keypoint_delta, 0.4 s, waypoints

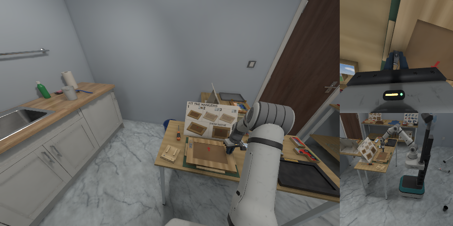R 430 689 529, 0 100 0, -99 0 -13, 15. Base. Camera 1531, 0 55 83, 100 0 0

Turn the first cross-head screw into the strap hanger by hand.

R500500500496500500504500501 B500500500
